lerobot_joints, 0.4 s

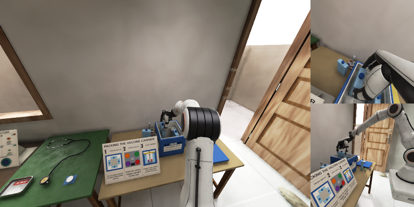R joints 24 25 94 31 41 -53, 718 -158 287, 2 26 -97, 100 -10 0, 56, tips 21 13 177, 21 118 178, 9 63 89, -14 60 80, -31 59 72. Torso joints 525. Base. Camera 29 128 900, 84 -26 -47, -30 -96 0
{"j1.pos": 24.2, "j2.pos": 25.2, "j3.pos": 93.6, "j4.pos": 31.1, "j5.pos": 41.3, "j6.pos": -53.4, "grip.pos": 41, "thumb_x.pos": 21.4, "thumb_y.pos": 12.9, "thumb_z.pos": 176.6, "index_x.pos": 21.1, "index_y.pos": 117.9, "index_z.pos": 178.2, "middle_x.pos": 8.8, "middle_y.pos": 63.3, "middle_z.pos": 89.5, "ring_x.pos": -14.2, "ring_y.pos": 60.2, "ring_z.pos": 79.8, "little_x.pos": -31.2, "little_y.pos": 59.0, "little_z.pos": 71.9, "t1.pos": 524.5, "forward.pos": 0.0, "left.pos": 0.0, "turn_left.pos": 0.0}

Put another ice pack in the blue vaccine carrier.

{"j1.pos": 24.3, "j2.pos": 30.4, "j3.pos": 96.7, "j4.pos": 42.7, "j5.pos": 34.5, "j6.pos": -63.0, "grip.pos": 30, "thumb_x.pos": 23.2, "thumb_y.pos": 37.8, "thumb_z.pos": 174.5, "index_x.pos": 23.2, "index_y.pos": 93.4, "index_z.pos": 176.0, "middle_x.pos": 8.8, "middle_y.pos": 62.9, "middle_z.pos": 89.6, "ring_x.pos": -14.3, "ring_y.pos": 59.8, "ring_z.pos": 79.8, "little_x.pos": -30.6, "little_y.pos": 59.0, "little_z.pos": 71.8, "t1.pos": 524.6, "forward.pos": 0.0, "left.pos": 0.0, "turn_left.pos": 0.0}
